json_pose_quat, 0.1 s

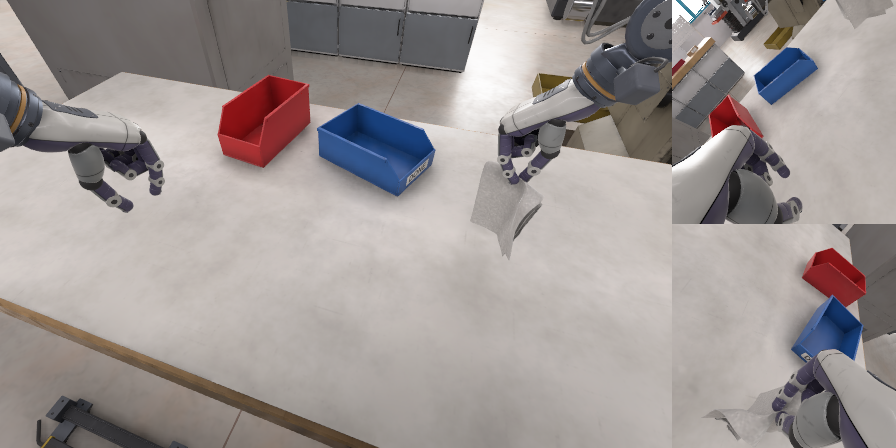R 536 -236 172, -10 -17 -98, 50 84 -20, 0, tips 9 41 122, 19 52 124, 7 45 62, -10 43 56, -22 42 51. L 430 290 193, 0 0 -100, -83 56 0, 13, tips 15 -27 124, 15 -67 126, 6 -44 74, -10 -41 66, -22 -39 59. Base. Camera 129 6 485, 68 5 -73, 8 -100 0
{"right": {"position": [0.536, -0.236, 0.172], "rotation": [0.028, -0.262, -0.960, 0.096], "gripper": 0.000, "thumb": [0.009, 0.041, 0.122], "index": [0.019, 0.052, 0.124], "middle": [0.007, 0.045, 0.062], "ring": [-0.010, 0.043, 0.056], "little": [-0.022, 0.042, 0.051]}, "left": {"position": [0.430, 0.290, 0.193], "rotation": [0.002, -0.468, 0.884, 0.000], "gripper": 0.013, "thumb": [0.015, -0.027, 0.124], "index": [0.015, -0.067, 0.126], "middle": [0.006, -0.044, 0.074], "ring": [-0.010, -0.041, 0.066], "little": [-0.022, -0.039, 0.059]}, "base": [0.000, 0.000, 0.000]}

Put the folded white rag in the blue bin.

{"right": {"position": [0.528, -0.263, 0.172], "rotation": [0.030, -0.271, -0.957, 0.096], "thumb": [0.016, 0.056, 0.117], "index": [0.020, 0.035, 0.116], "ring": [-0.011, 0.043, 0.056], "little": [-0.021, 0.041, 0.051]}, "left": {"position": [0.431, 0.290, 0.193], "thumb": [0.015, -0.026, 0.124], "index": [0.015, -0.066, 0.126], "middle": [0.007, -0.043, 0.074], "little": [-0.021, -0.039, 0.060]}, "base": [0.003, 0.014, 0.015]}
